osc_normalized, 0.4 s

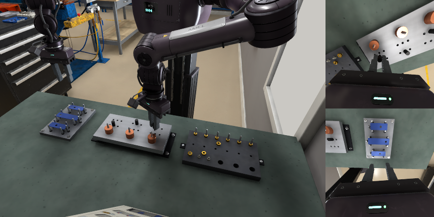R 403 -284 183, 0 0 -100, 34 -94 0, 34. L 375 112 85, 0 0 -100, -29 -96 0, 12. Base. Camera 824 395 571, -69 -38 -61, -49 87 0

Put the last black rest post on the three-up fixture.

[0.000, 0.000, 0.000, 0.000, 0.000, 0.000, 0.38, 0.002, 0.001, -0.075, 0.000, 0.000, 0.000, 1.00, 0.000, 0.000, 0.000]
